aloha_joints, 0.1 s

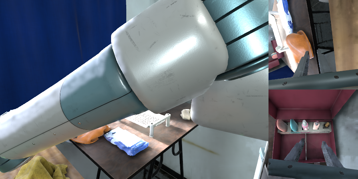R joints -27 72 33 96 65 -73 21, 477 -756 164, 38 -18 -91, -42 -91 0, 60. L joints 58 15 -68 47 -70 74 -3, 672 2 13, -24 -73 -64, 19 61 -77, 28. Torso joints 751. Base. Camera 70 454 461, 47 -84 -27, -87 -49 1
[1.006, 0.268, -1.183, 0.818, -1.214, 1.287, -0.047, 0.22, -0.467, 1.256, 0.580, 1.673, 1.140, -1.277, 0.375, 0.47, 0.751, 0.000, 0.000, 0.000]

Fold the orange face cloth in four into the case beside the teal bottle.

[1.005, 0.271, -1.180, 0.827, -1.211, 1.286, -0.044, 0.00, -0.467, 1.256, 0.580, 1.673, 1.140, -1.277, 0.375, 0.47, 0.751, 0.000, 0.000, 0.000]
